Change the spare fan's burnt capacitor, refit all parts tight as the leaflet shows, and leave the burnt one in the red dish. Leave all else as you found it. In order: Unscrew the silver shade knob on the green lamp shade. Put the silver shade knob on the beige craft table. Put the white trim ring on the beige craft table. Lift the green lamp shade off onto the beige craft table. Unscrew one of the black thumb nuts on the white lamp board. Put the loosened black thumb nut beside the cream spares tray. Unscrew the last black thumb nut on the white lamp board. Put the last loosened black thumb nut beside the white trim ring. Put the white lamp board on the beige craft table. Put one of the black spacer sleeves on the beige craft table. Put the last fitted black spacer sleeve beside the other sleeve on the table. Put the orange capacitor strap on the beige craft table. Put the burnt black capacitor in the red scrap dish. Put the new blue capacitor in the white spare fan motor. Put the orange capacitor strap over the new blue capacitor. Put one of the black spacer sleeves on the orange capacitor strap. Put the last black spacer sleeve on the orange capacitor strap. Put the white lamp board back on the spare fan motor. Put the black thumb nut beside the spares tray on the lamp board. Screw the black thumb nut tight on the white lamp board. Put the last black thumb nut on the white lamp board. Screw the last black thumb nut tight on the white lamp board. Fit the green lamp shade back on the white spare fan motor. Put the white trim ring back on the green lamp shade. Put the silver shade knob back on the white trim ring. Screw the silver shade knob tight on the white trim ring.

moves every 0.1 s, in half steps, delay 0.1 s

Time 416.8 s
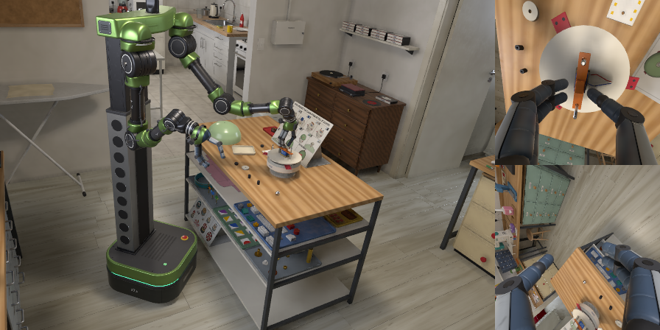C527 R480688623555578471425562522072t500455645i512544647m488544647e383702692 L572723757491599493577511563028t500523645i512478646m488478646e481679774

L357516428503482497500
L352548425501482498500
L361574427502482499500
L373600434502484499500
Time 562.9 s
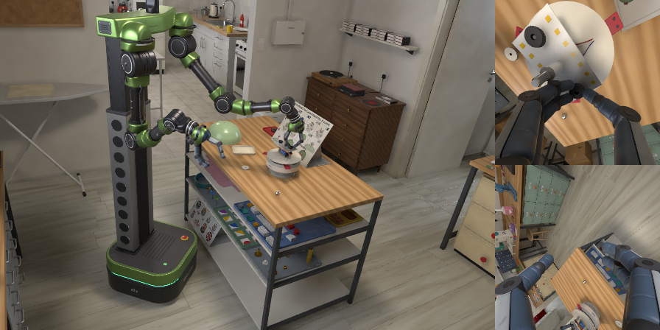C527 R480688623555578471425562522072t500455645i512544647m488544647e383702692 L579721748493600501599507491013t500517644i512486646m488487646e483677774

L497498503500406500500t500503500i500497500m500497500
L497498503500370500500i500497500
L497498505502352499500m500498500
L499498502501346498500
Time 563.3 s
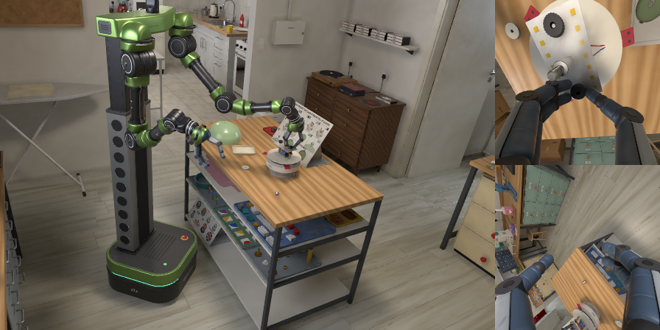C527 R480688623555578471425562522072t500455645i512544647m488544647e383702692 L579721748492600498595509529020t500521644i512484646m488484646e485675772

L499498502503344497500
L499496502503344497500t500500499
L499494502504352499500
L497494505504392499500
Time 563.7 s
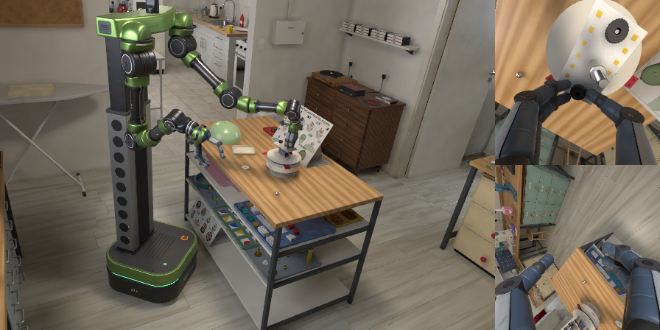C527 R480688623555578471425562522072t500455645i512544647m488544647e383702692 L579722748496600492542508590021t500521644i512482646m488483646e492665767

hold
Lt500500501i500498500m500498500
Li500497500m500496500
hold
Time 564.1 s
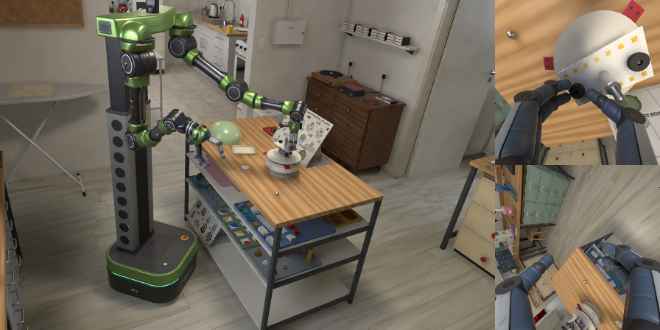C527 R480688623555578471425562522072t500455645i512544647m488544647e383702692 L579721749500600493497507600022t500521644i512482646m488483646e498655764

Lt500501501i500498501
Lt500499501i500503501m500504500
Lt500497501
Li500505500
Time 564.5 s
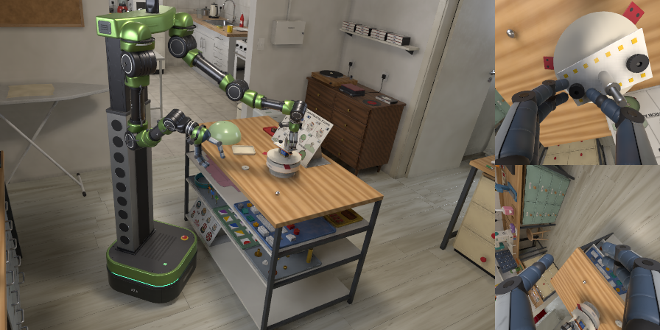C527 R480688623555578471425562522072t500455645i512544647m488544647e383702692 L579721749500600493496507600025t500522645i512480647m488480646e498654764

L496498501500502500500t500496500i500504500m500503500
L496498501500504500500t500497499i500503499
Lt500488495i500509496m500509497
L498498501500512500500t500480491i500516494m500515494
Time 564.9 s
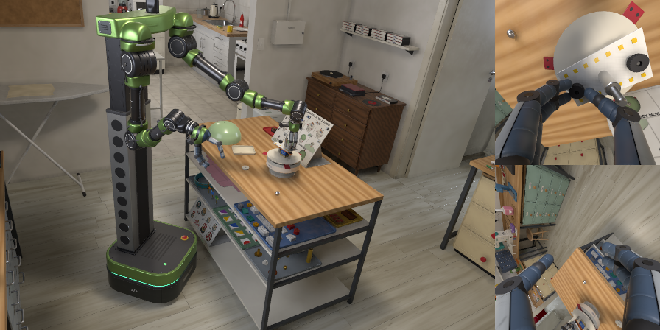C527 R480688623555578471425562522072t500455645i512544647m488544647e383702692 L579721749500600493497507600017t500518645i512484647m488484646e498654764

L498498501500550500500t500480490i500516493m500516493
L500498500498594501500t500481491i500515494m500515494
L499498498500628500500t500482492
L498498499499646498500
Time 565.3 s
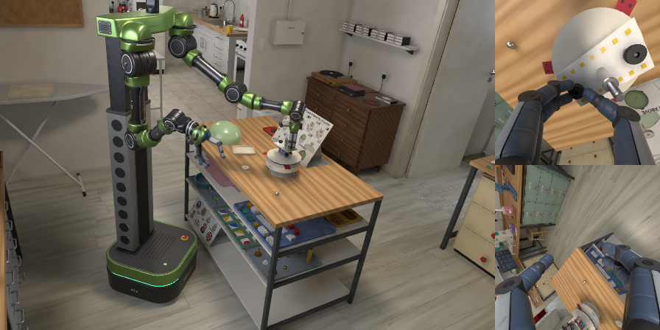C527 R480688623555578471425562522072t500455645i512544647m488544647e383702692 L579722749498600493518507598012t500516644i512486646m488486646e496659765

L498498499499652498500
L498498499499656498500
L498496499501656498500
L498496499499648496500
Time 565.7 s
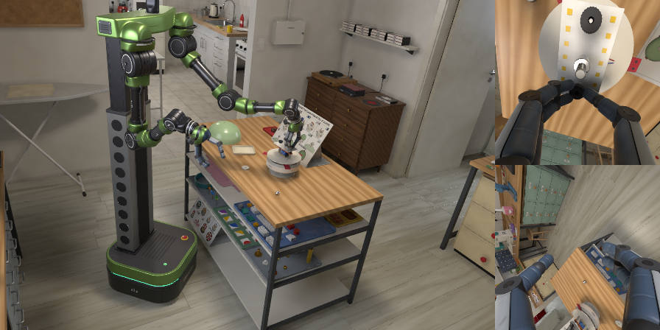C527 R480688623555578471425562522072t500455645i512544647m488544647e383702692 L580722748492600496583509556012t500517644i512487645m488487645e487672770

L498496499499608496500i500513495m500513495
L498496499499562496500
hold
hold
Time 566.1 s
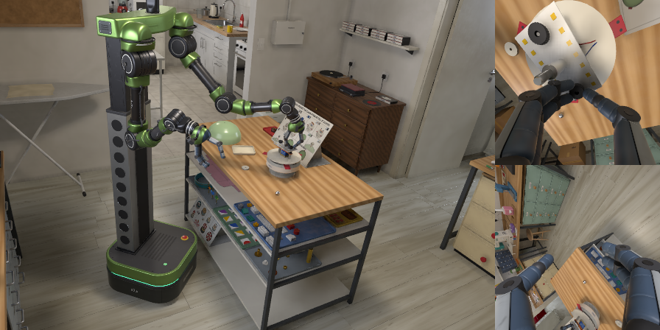C527 R480688623555578471425562522072t500455645i512544647m488544647e383702692 L579721748492600501600508495012t500516644i512487646m488487646e484676774

hold
Lt500483493i500513495
Lt500487495i500510496m500510496
Lt500495499i500503499m500503499
L496498501500490500500t500501500i500499500m500499500
L496498501500450500500t500502500i500498500m500498500
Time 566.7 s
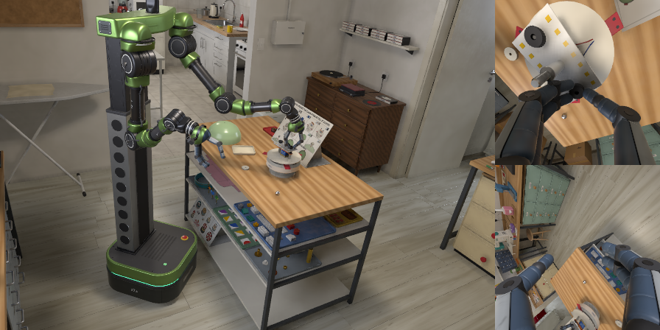C527 R480688623555578471425562522072t500455645i512544647m488544647e383702692 L579721748493600501599507491013t500517644i512486646m488486646e483677774

L496500501500406500500t500503500i500497500m500497500
L497498503500370500500i500497500m500497500
L499498504502354499500t500501499
L499496502501346498500
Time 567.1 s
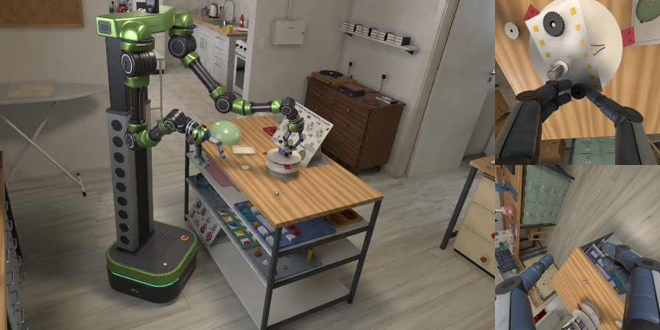C527 R480688623555578471425562522072t500455645i512544647m488544647e383702692 L579722748492600498595508529020t500521645i512483646m488483646e485675772

L499496502501344498500
L499496502503344497500
L499496504504352499500
L497494505504392499500
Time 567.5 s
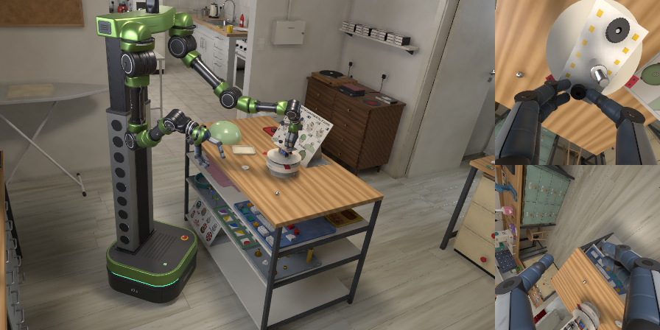C527 R480688623555578471425562522072t500455645i512544647m488544647e383702692 L579722748496600492542509590022t500521644i512482646m488482646e492665767

hold
L495496505502474499500i500498500m500498500
Lt500500501i500497500m500497500
Lt500501501
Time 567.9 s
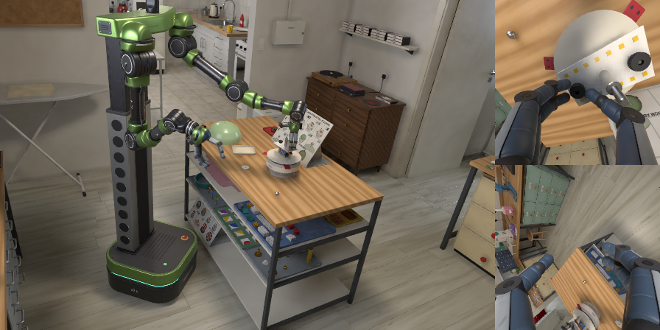C527 R480688623555578471425562522072t500455645i512544647m488544647e383702692 L579721749500600493497507600022t500521644i512482646m488482646e498655764

Lt500501501i500498500
Lt500498501i500503501m500503501
L496498501t500497501
L496498499500502500500t500496500i500504500m500504500
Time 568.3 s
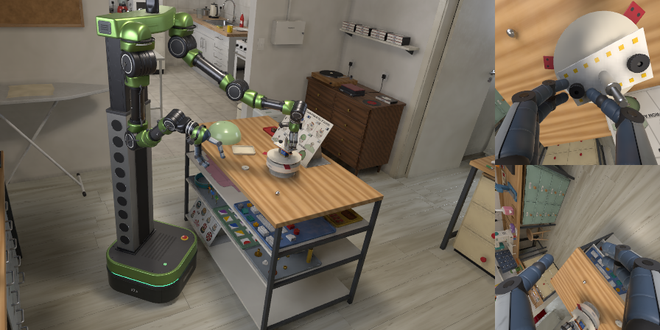C527 R480688623555578471425562522072t500455645i512544647m488544647e383702692 L579721749500600493496507600025t500522645i512480646m488480646e499654764

L496498501500504500500t500495500i500504500m500504500
L496498501t500493498i500506498m500506498
L496498501500504500500t500486494i500512496m500511496
L496498501500512500500t500484493i500513495m500513495
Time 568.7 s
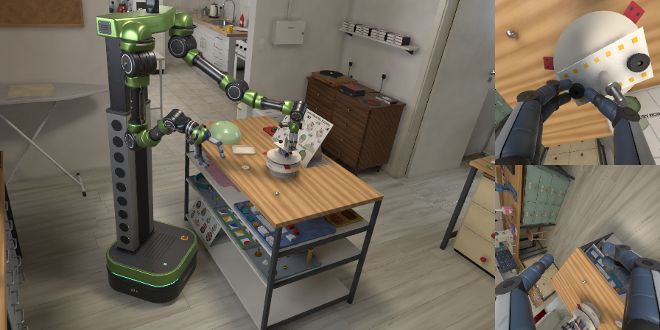C527 R480688623555578471425562522072t500455645i512544647m488544647e383702692 L579721749500600493497507600016t500518646i512484647m488484647e498654764

L498496499500550500500t500486494i500511496m500511496
L498496499498594501500t500486494i500512496m500512496
L498496499500628500500m500511496
L498496499500646500500i500511496m500510496
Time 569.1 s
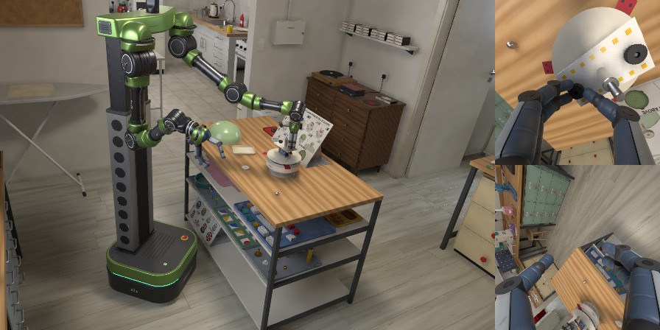C527 R480688623555578471425562522072t500455645i512544647m488544647e383702692 L579722749498600493518507598013t500517645i512486646m488486646e495659765

L498496499501652498500
L498498499499656498500i500509496m500509496
L498498499499656498500
L498496499499648496500
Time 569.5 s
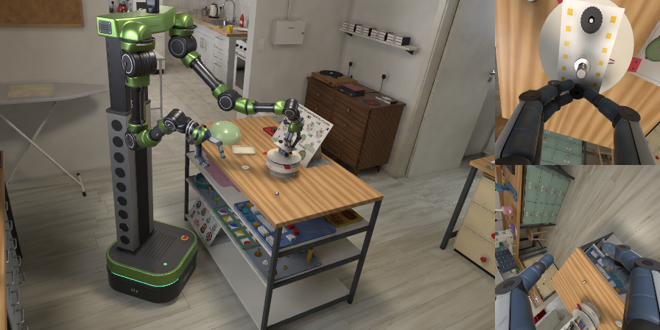C527 R480688623555578471425562522072t500455645i512544647m488544647e383702692 L579722748492600496583509556013t500517645i512487646m488487646e487672769

L498496499499608496500
hold
hold
L496496501499510498500t500484494i500511496
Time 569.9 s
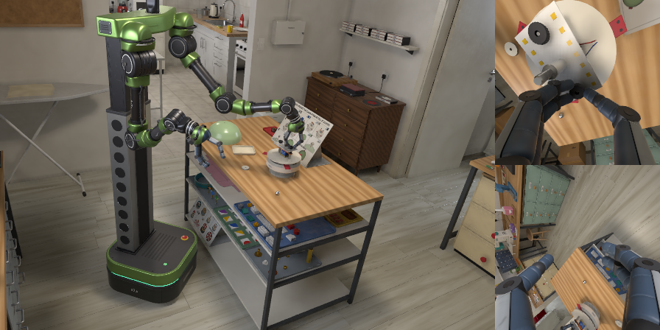C527 R480688623555578471425562522072t500455645i512544647m488544647e383702692 L579722748492600501600508495013t500517645i512486646m488487646e484676774

hold
hold
hold
L496496501498498501500t500488496i500509497m500508498
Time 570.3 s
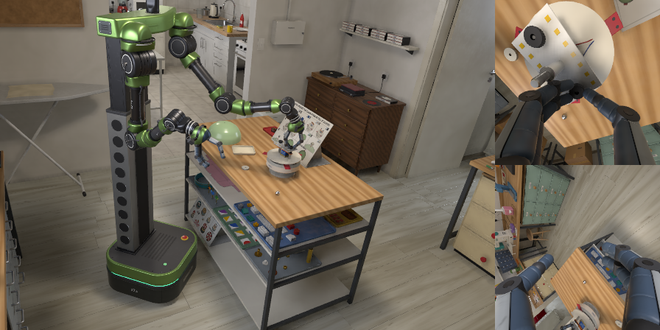C527 R480688623555578471425562522072t500455645i512544647m488544647e383702692 L579722748493600501599507490013t500517645i512486646m488487646e483677774

L496496501498488501500t500496499i500503499m500503499
L496496501500450500500t500501500i500499500m500499500
L496498501500406500500t500502500i500498500m500498500
L497498503500370500500t500502500i500496500m500497500
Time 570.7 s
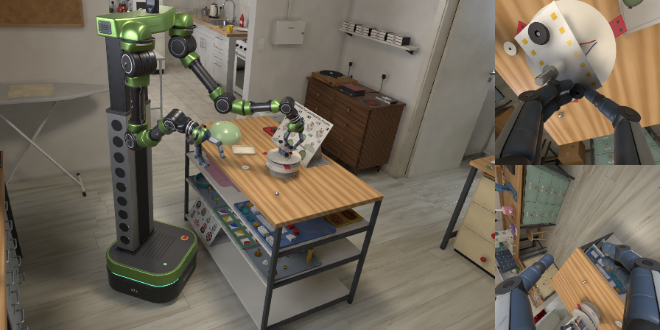C527 R480687623555578471425562522072t500455645i512544647m488544647e383702692 L579721748493600500600507504016t500519645i512485646m488485646e483677774

L497498503500354500500t500502500i500496500m500496500
L499498502502346499500t500501499
L499498502504344499500t500501499
L499496504504344499500
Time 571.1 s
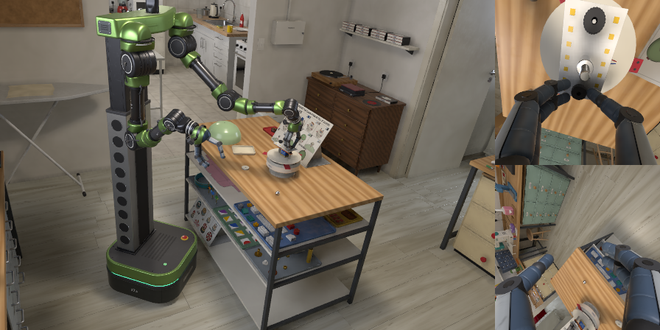C527 R480688623555578471425562522072t500455645i512544647m488544647e383702692 L579722748494600494568509573023t500522645i512482646m488482646e487671769

L497496505504352499500
L497494505504392499500t500499500i500498500m500498500
L495494505504438499500
Lt500500501i500498500m500498500
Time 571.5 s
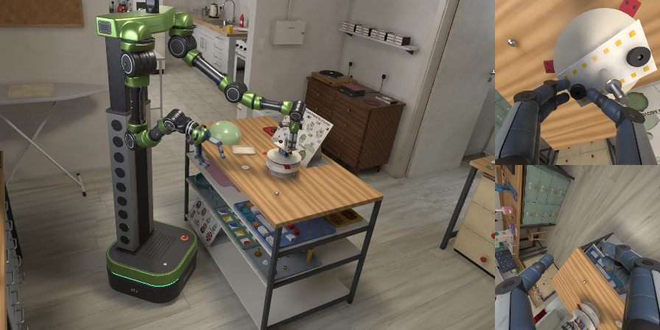C527 R480688623555578471425562522072t500455645i512544647m488544647e383702692 L579722748500600493502507600024t500522645i512480646m488481646e497657765

hold
Li500499500m500499500
Lt500501500
Lt500496500i500504500m500503500
